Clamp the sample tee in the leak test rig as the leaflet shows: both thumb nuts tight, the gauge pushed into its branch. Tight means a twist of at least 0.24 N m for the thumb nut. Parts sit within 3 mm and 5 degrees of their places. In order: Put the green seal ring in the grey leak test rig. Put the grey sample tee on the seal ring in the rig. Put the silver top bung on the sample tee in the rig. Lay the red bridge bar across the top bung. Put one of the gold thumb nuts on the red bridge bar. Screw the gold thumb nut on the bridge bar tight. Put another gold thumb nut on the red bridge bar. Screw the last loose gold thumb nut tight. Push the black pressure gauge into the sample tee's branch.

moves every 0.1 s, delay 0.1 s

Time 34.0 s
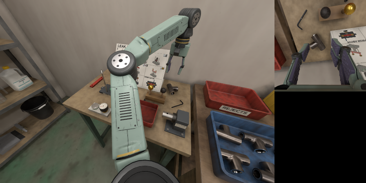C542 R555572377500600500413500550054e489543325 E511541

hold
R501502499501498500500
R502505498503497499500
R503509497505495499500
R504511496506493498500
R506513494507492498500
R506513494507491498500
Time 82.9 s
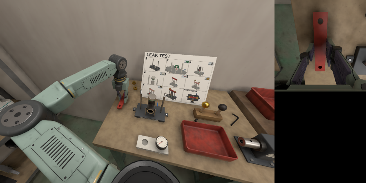C542 R477611360500600500598500480028e427560285 E511541

R502462498500497500500
R502464497500492500500
R502468496500487500500
R502471495500485500500
R504471495500485500500
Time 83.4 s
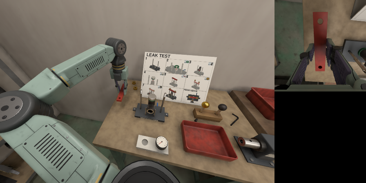C542 R478593358500600500600500493028e429550284 E511541

R504471495500485500500
R504471495500484500500
R504471495500484500500
R504472494500485500500e505491500
R506475494500485500500e503499505
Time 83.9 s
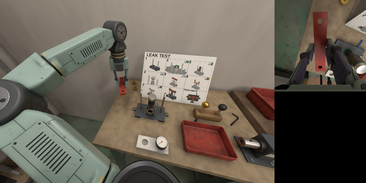C542 R480580356500600500598500519028e432542282 E511541

R508479494500485500500e503501507
R511484494499485500500e505497505
R513488493500485500500e505496504
R515491493500485500500e505496504
R517494492500485500500e504498505
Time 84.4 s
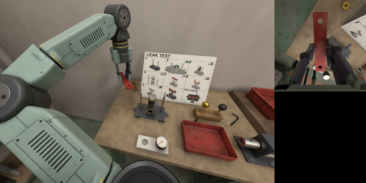C542 R485569352500600500589500546028e434540284 E511541

R518496492500485500500e504497505
R520498492500485500500e504498506
R520499492500485500500e505496504
R520500492499485500500e506493502
R521499491499484500500e506496505
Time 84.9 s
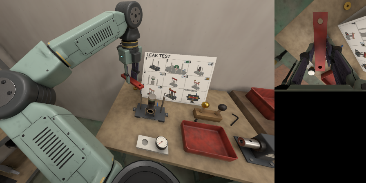C542 R495568348500600501573500569028e436539287 E511541

R521498491500484500500e505501508
R521499492500485499500e505498506
R520499492500485499500e507491502
R521499491500485500500e508489501
R521499491500485500500e508495505
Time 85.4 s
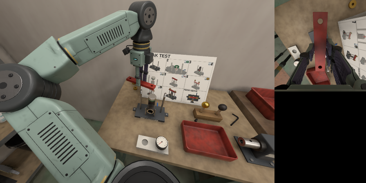C542 R506568344500600500550500587028e440537289 E511541

R520499492500485500500e507500509
R519499492500485500500e507498508
R518502492500488500500e506501509
R516506494500491500500e504507512
R513510496500495499500e502509511
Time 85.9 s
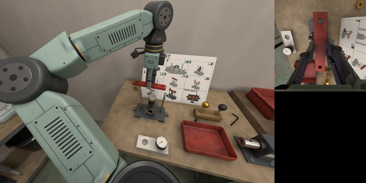C542 R516569339500600500525500597028e444535293 E511541

R508512498
R504507499
hold
hold
hold
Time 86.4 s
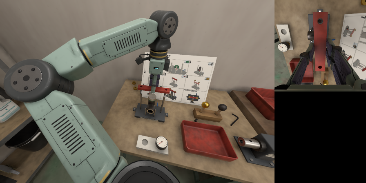C542 R520573338500600500521500598028e444538296 E511541

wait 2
R500501499
R500503499499499501500
R500504499
R500503500500500500500
R500503500
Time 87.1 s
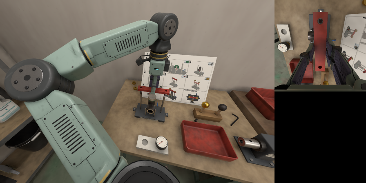C542 R520575338499600500520501598028e444538296 E511541

R500503500
R500503500
R500504500
R500503499
R500503499
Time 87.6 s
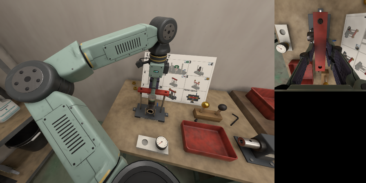C542 R520578338500600500520500598028e444539296 E511541

R500503500
R500504500
R500503500
R500503500
R500503500
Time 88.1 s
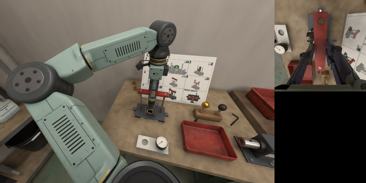C542 R520580338500600500520500598028e443540296 E511541

R499504500
R499504500
R500503499
R501503499
R501503500
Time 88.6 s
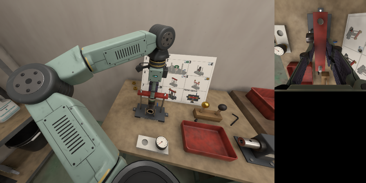C542 R520582338500600500520500598028e443541296 E511541

R500503500
R500503500
R500503500
R500503500
hold
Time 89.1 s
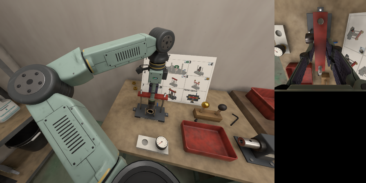C542 R520584338500600500520500598028e442541297 E511541

hold
R500499500
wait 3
R500500500500500500515
hold
hold
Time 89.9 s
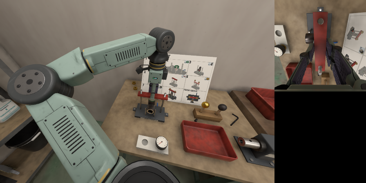C542 R520584338500600500520500598031e442541297 E511541

hold
hold
hold
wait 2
R500495500
R499488500
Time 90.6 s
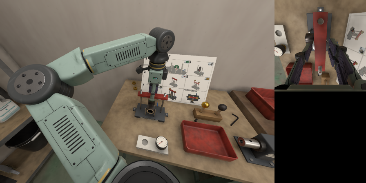C542 R520584338500600500520500598043e442541297 E511541

R498479500
R496473501500501500500
R491476505500506500500
R487484509500511500500
R482492511500514500500
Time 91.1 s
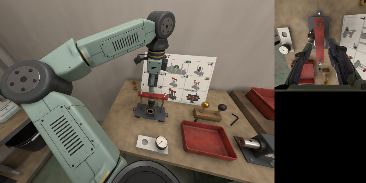C542 R517573340500600500526500597043e443538295 E511541

R479497512500515500500
R478500514500516500500
R478501515500516500500
R478502515500516501500
R478501514500516501500e495506498
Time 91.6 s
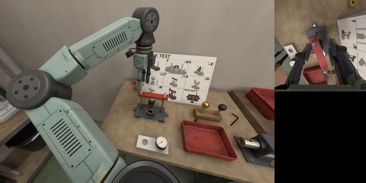C542 R505572347500600500555500584043e439545296 E511541

R478501513500516500500e495501494
R478501514501515500500e495501494
R479502515501515500500e496499494
R481503515500516501500e498496495
R483504515500516501500
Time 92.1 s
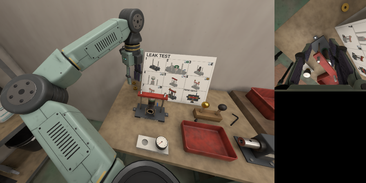C542 R495573354501600500574500567043e437546294 E511541

R487505516501516500500
R490507518501516500500
R493509519500516500500e504502506
R496511519500516500500e506496505
R498512518501516500500e506500508
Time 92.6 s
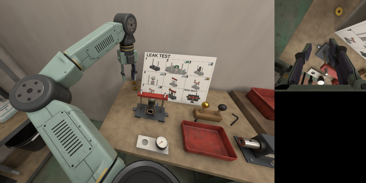C542 R489577364501600499592500539043e439548296 E511541

R499512519501516501500
R499513520501516500500
R500513520500516500500
R500513520500516500500
R500513520501516500500
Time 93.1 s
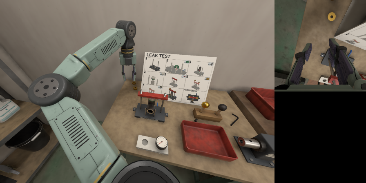C542 R488583374500600499599500513043e441551302 E511541

R500514520501515500500e507503509
R500514519501516500500e508497507
R502515519501515500500e509500509
R503519519501512500500
R505524519500508500500
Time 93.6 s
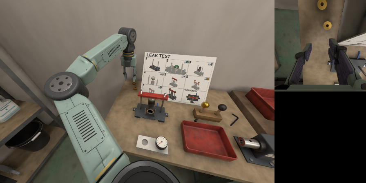C542 R489591384500600500599500485043e446553308 E511541

R507527518500504500500
R508528516
R507522512
R505516508
R502508504
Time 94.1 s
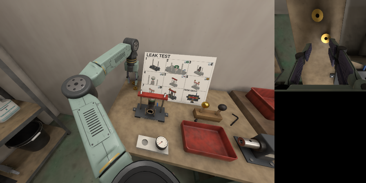C542 R492604392500600499598499480043e451560314 E511541

hold
hold
hold
R502501500
R503503500
R505507500500501501500
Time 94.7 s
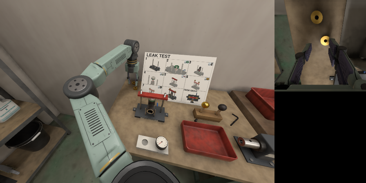C542 R493606393500600500598500480043e451561315 E511541

R505509499
R506510499
R506510499
R506510499
R505509499501500500500
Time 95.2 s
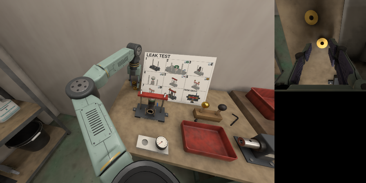C542 R496610393499600500598500479043e451563315 E511541

R503508500
R501506500
R500503500
hold
hold
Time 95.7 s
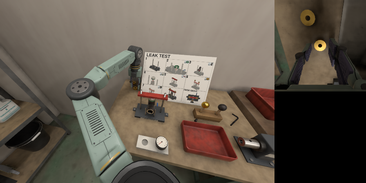C542 R497613392499600501598501479043e451564316 E511541

hold
R500502500
R500504500
R499505500
R499505500499500499500
R500505500
R500505500
